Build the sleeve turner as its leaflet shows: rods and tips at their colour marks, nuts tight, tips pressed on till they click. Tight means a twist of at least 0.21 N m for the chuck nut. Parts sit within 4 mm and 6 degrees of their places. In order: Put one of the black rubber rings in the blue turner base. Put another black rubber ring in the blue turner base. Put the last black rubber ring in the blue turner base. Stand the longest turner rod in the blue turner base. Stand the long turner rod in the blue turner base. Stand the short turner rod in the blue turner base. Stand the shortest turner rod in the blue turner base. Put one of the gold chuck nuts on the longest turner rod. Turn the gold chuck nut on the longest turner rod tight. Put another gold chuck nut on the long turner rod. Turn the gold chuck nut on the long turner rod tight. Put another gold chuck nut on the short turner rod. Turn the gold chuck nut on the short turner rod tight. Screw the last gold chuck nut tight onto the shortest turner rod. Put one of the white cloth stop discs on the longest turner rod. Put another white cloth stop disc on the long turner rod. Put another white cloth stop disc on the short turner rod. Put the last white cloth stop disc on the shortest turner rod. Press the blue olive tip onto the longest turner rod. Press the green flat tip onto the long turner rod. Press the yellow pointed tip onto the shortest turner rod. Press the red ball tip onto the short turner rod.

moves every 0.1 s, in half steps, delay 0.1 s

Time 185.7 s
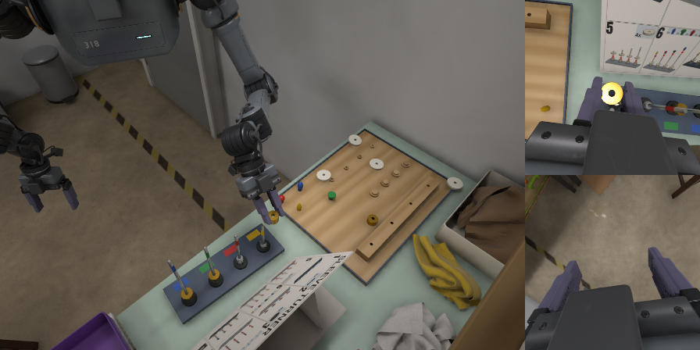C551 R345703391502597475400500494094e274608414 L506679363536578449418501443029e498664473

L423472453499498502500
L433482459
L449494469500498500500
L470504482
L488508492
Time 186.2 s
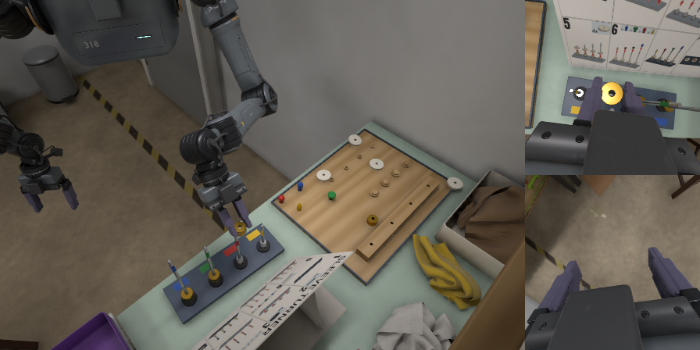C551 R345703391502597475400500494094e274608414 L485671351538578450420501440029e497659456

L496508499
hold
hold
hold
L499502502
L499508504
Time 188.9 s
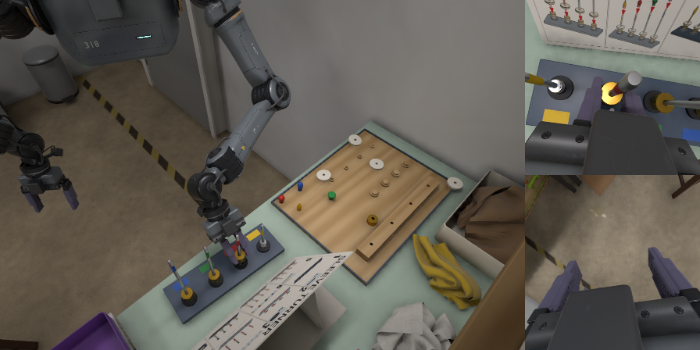C551 R345703391502597475400500494094e274608414 L483705350538578450420500440029e506655457

hold
hold
L499502502
L497500501500500500514
L497500501500500500503
hold
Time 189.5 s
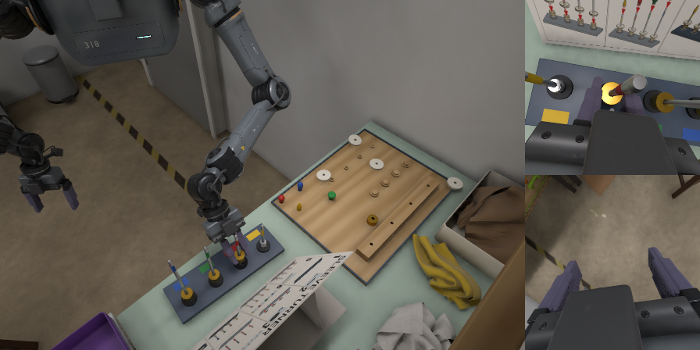C551 R346703391502597475400500494094e274608414 L483705350538578450420500440029e506655457

L496508505
L492518510
L491524514
L490522511
L489514503
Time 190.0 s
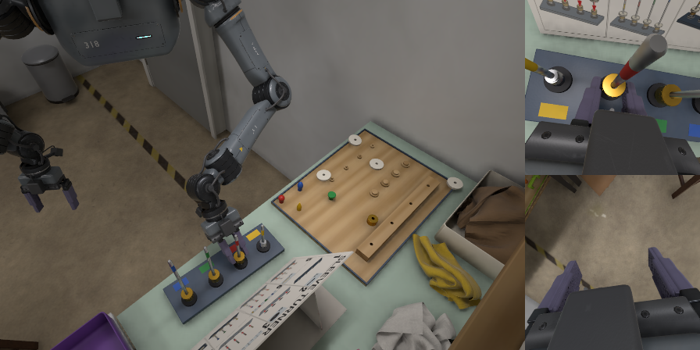C551 R345703391502597475400500494094e274608414 L481709352538578450420500440032e506655457

L492504491
L507500473
L522500459
L525500475
L518500502
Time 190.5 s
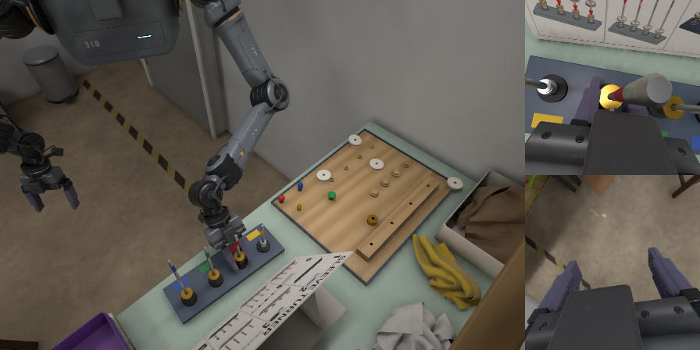C551 R346703391502597475400500494094e274608414 L484711348538578450420501440033e504654455

L499500529
L480502542
L474504527
L481504500
L501500471
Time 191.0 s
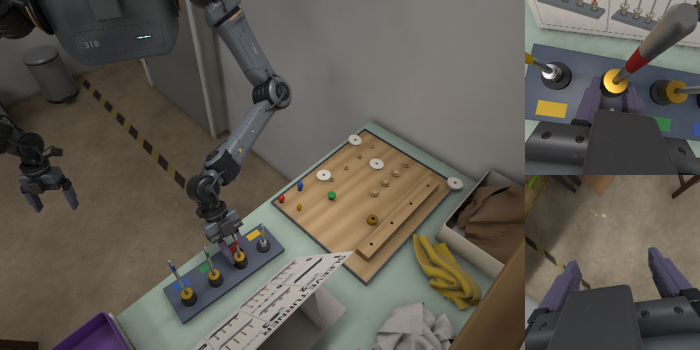C551 R345703391502597475400500494094e274608414 L481711353538578450420500440032e506655458

L522496459
L525496475
L518496502
L499498529
L480500540
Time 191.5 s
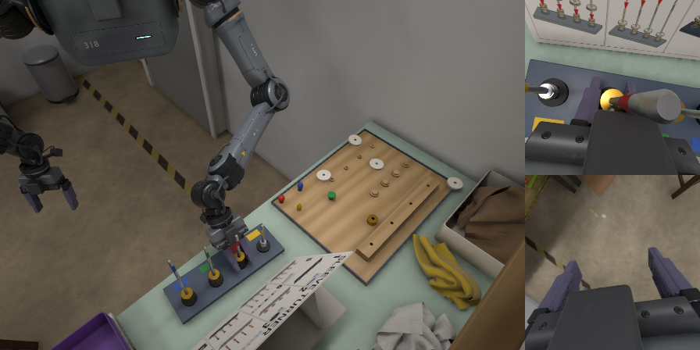C551 R345703391502597475400500494094e274608414 L484711349537578450420500440033e505655456

L477502524
L484502499
L502500473
L521496461e495492477
L527496475e505492491
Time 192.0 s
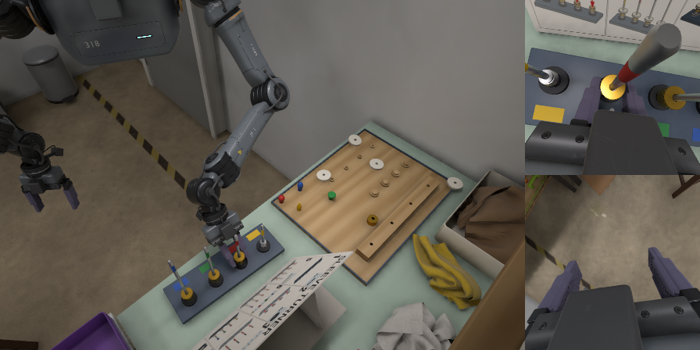C551 R346703392502597475400500494094e274608414 L482711350538578450420501440033e505655456

L521496501e513498513
L499502529
L482502541
L477504526
L481502500
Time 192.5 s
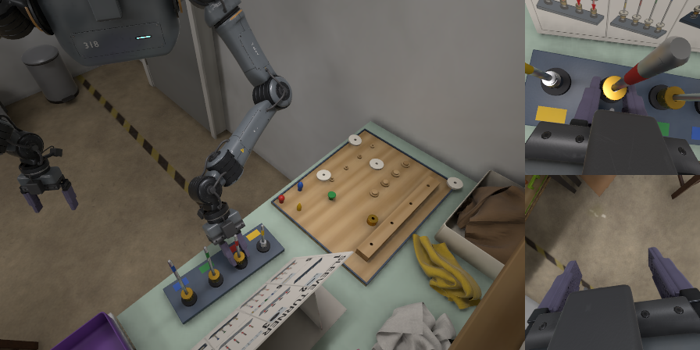C551 R345703391502597475400500494094e274608414 L481710352537578449420499440033e507654457

L500500475
L520498460
L525498475
L519496500
L499498527
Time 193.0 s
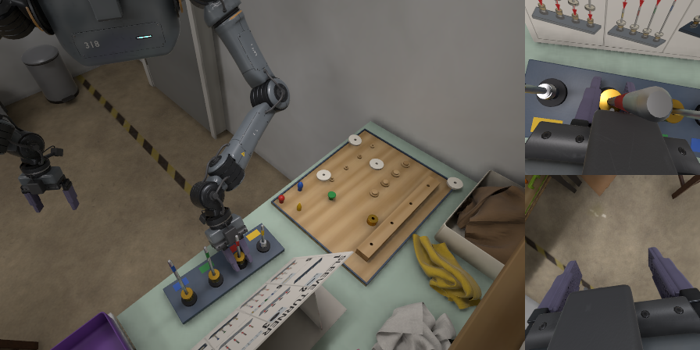C551 R346703391502597475400500494094e274608414 L484711348538578450420500440032e505654455

L480500540
L475502525
L481502500
L501500473
L520500460
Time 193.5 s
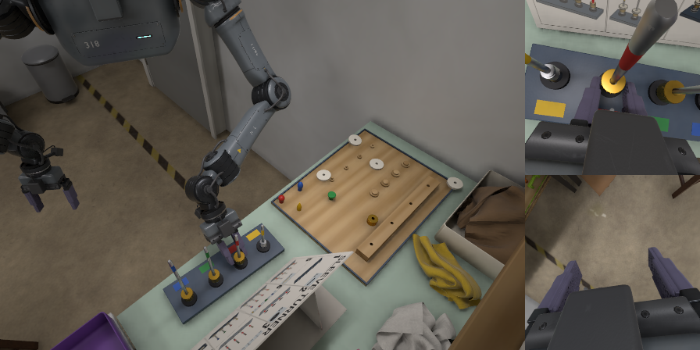C551 R346703392502597475400500494094e274608414 L481711352538578450420501440033e506655457

L523498474
L516498501
L499500529
L480502542
L486502535
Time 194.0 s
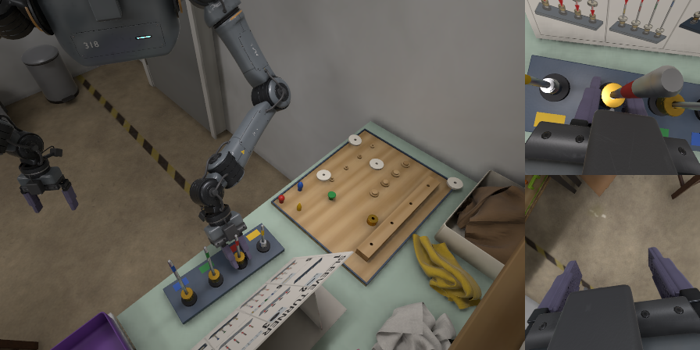C551 R345703391502597475400500494094e274608414 L483710351537578449420500440033e506655457

hold
hold
hold
L497502497
L492502487
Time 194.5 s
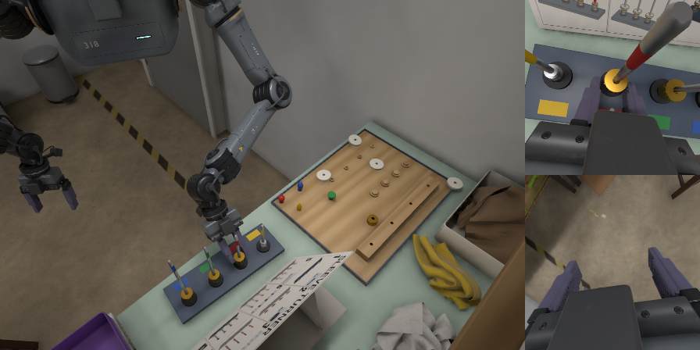C551 R345703391502597475400500494094e274608414 L481710353537578449419499441033e507655459

L504500470
L520498460
L523498474
L518498502e516494509
L499500527
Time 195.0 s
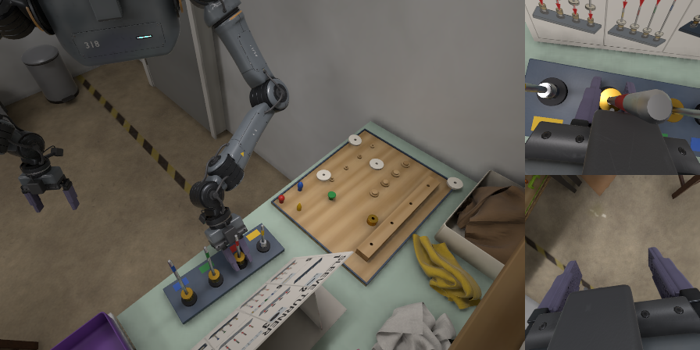C551 R346703391502597475400500494094e274608414 L484710348538578450420500440032e504655455

L480502540
L477502526
L483502501
L503500472
L522498459
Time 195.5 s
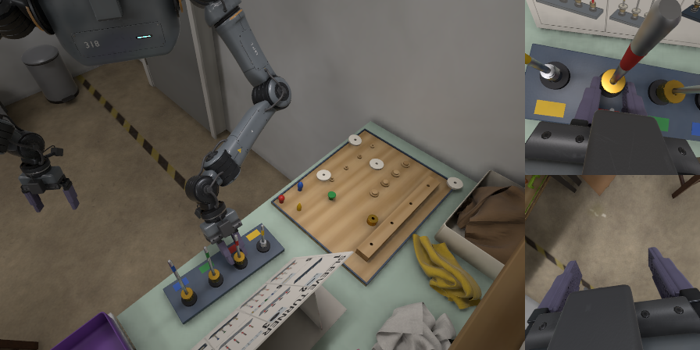C551 R346703392502597475400500494094e274608414 L480711353538578450420500440032e506655457

L526498473
L518498502
L499500529
L482504542
L476504528
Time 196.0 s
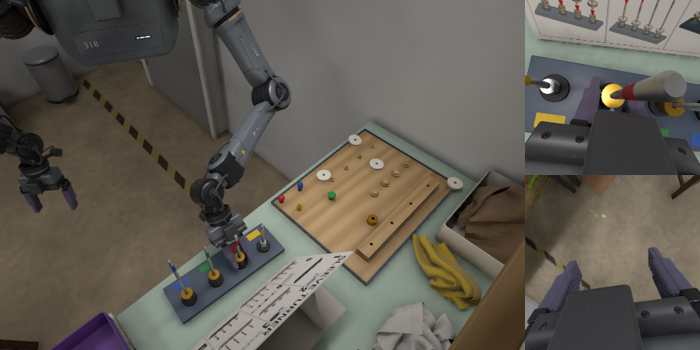C551 R345703391502597475400500494094e274608414 L483710351537578449420499440033e506655457

L481504500
L501502473
L520498460
L523496474
L516496501
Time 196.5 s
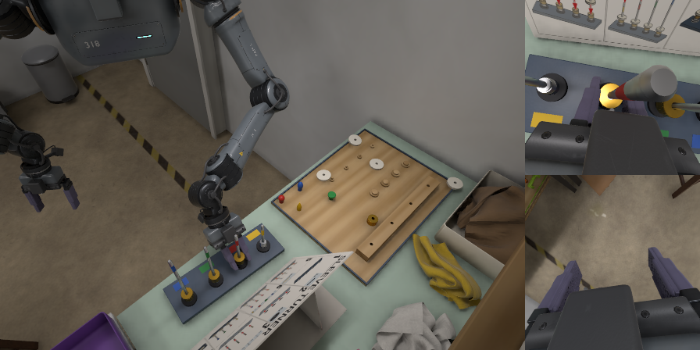C551 R346703392502597475400500494094e274608414 L484711348538578450420501440033e504655455

L499500527
L481500538
L477500526
L480502502
L499500477
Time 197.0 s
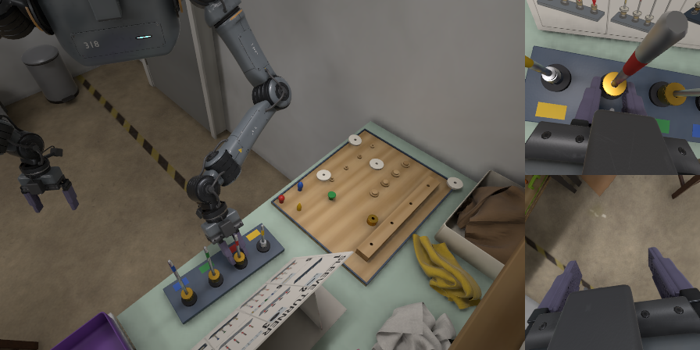C551 R346703391502597475400500494094e274608414 L481711353538578450420500440032e506655458

L521500461
L528498471
L522498497e516494508
L500498525e520496517
L485500539500500500503
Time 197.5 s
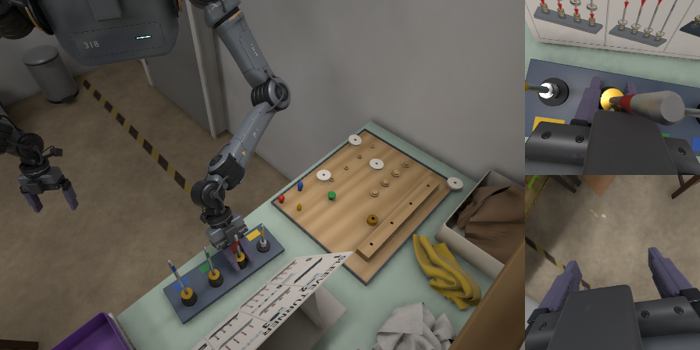C551 R345703391502597475400500494094e274608414 L484710349538578449420500440033e506654456

L487504534502494501500
L496504520503488499500
L501498504503478499500
L505496497500470500500
L509494492500468500500
